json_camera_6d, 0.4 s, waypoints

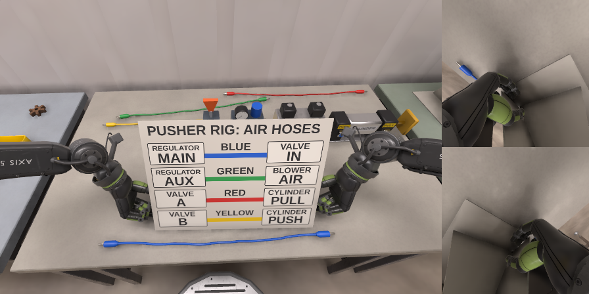R 221 140 581, -88 39 26, 47 69 55, 29, tips 15 25 125, 23 69 125, 6 69 125, -10 40 66, -22 39 59. L -154 152 579, 88 36 30, 47 -71 -53, 29, tips 15 -25 125, 23 -69 125, 6 -69 125, -10 -40 66, -21 -39 59. Base. Camera 600, 0 -61 -79
{"right": {"position": [0.221, 0.140, 0.581], "rotation": [-0.036, -0.609, 0.792, 0.473, 0.688, 0.551], "gripper": 0.029, "thumb": [0.015, 0.025, 0.125], "index": [0.023, 0.069, 0.125], "middle": [0.006, 0.069, 0.125], "ring": [-0.010, 0.040, 0.066], "little": [-0.022, 0.039, 0.059]}, "left": {"position": [-0.154, 0.152, 0.579], "rotation": [-0.026, -0.608, 0.793, 0.466, -0.709, -0.528], "gripper": 0.029, "thumb": [0.015, -0.025, 0.125], "index": [0.023, -0.069, 0.125], "middle": [0.006, -0.069, 0.125], "ring": [-0.010, -0.040, 0.066], "little": [-0.021, -0.039, 0.059]}, "base": [0.000, 0.000, 0.000]}

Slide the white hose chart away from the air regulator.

{"right": {"position": [0.221, 0.142, 0.580], "rotation": [-0.025, -0.610, 0.792, 0.471, 0.691, 0.548], "gripper": 0.029, "thumb": [0.015, 0.024, 0.125], "index": [0.023, 0.069, 0.125], "middle": [0.006, 0.069, 0.125], "ring": [-0.010, 0.040, 0.065], "little": [-0.021, 0.039, 0.060]}, "left": {"position": [-0.154, 0.154, 0.577], "rotation": [-0.022, -0.605, 0.796, 0.471, -0.709, -0.526], "gripper": 0.029, "thumb": [0.015, -0.024, 0.125], "index": [0.023, -0.069, 0.125], "middle": [0.006, -0.069, 0.125], "ring": [-0.010, -0.040, 0.067], "little": [-0.021, -0.039, 0.059]}, "base": [0.000, 0.000, -0.001]}
